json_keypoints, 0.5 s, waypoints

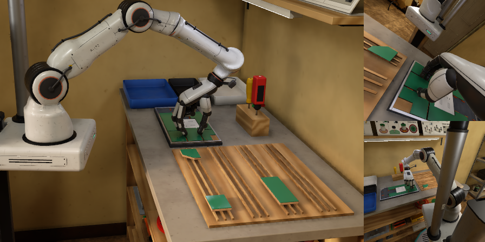R 534 243 42, -1 0 -100, -99 -11 1, 37, tips 21 37 176, 34 95 178, 9 96 178, -14 57 92, -31 55 83. Base. Camera 444 -1566 726, 3 94 -34, 100 -2 3
{"arm": {"points": [535.0, 243.4, 161.7, 562.3, 246.1, 41.4, 505.6, 239.9, 42.0], "thumb": [21.4, 37.4, 176.5], "index": [33.8, 95.3, 178.0], "middle": [8.9, 96.2, 178.1], "ring": [-14.3, 56.9, 91.7], "little": [-30.8, 55.5, 82.8]}, "base": [0.0, 0.0, 0.000]}

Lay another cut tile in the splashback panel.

{"arm": {"points": [531.7, 210.8, 189.2, 559.2, 214.0, 68.9, 502.1, 206.9, 69.4], "thumb": [21.6, 36.8, 176.6], "index": [33.9, 95.7, 178.1], "middle": [9.0, 95.1, 177.5], "ring": [-14.3, 56.9, 93.9], "little": [-29.8, 55.5, 84.6]}, "base": [0.1, 0.0, 0.000]}
